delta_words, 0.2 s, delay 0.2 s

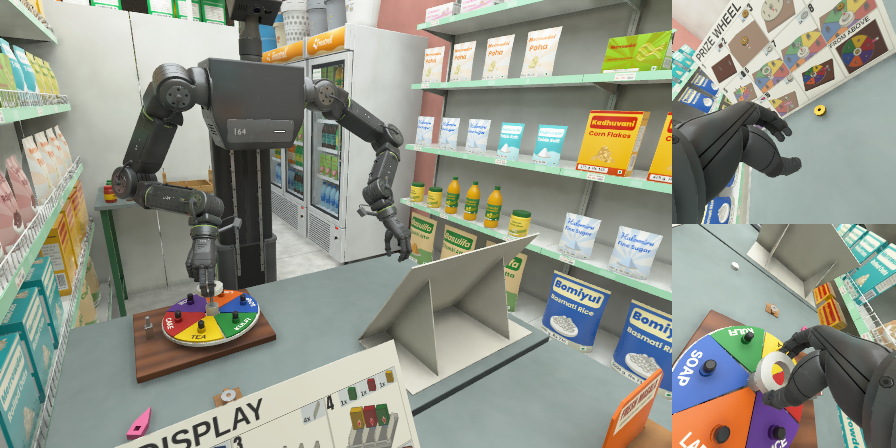R -293 423 743, 0 100 0, 18 0 -98, 52, tips 12 5 104, 20 69 105, 6 70 105, -9 36 47, -18 35 43. L 195 419 955, 0 100 0, -71 0 70, 31, tips 13 -17 105, 20 -61 106, 6 -61 106, -9 -34 56, -18 -33 50. Base. Camera 540, 1 32 95, 100 -3 0

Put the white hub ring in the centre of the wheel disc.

R right 2 down 31 near 2 tipaway 0 close 15t502513500i500495500m500494499r500500500l500500500 L right 0 close 1t501500500r500500500l500500500 B500500500
